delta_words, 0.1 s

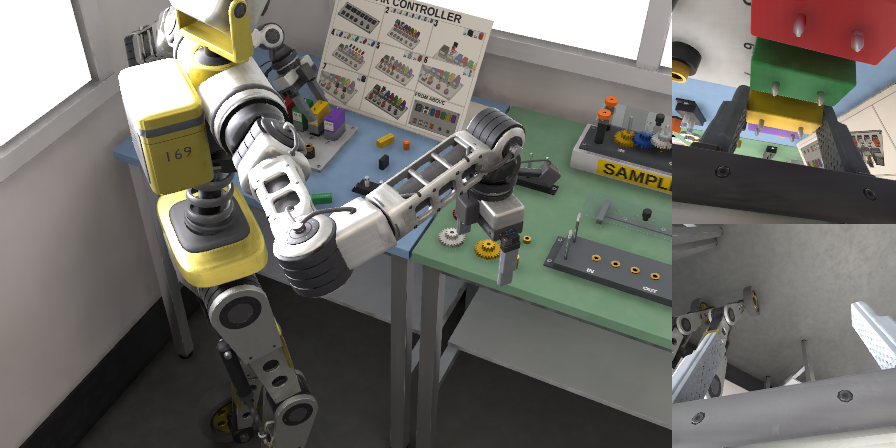R 184 880 918, 0 100 0, 38 0 -92, 110. L -92 1165 1722, 50 82 -28, 48 0 88, 55. Base. Camera 1232, -3 67 75, 100 4 0

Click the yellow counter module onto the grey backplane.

R right 0 L down 10 close 10 B500500500
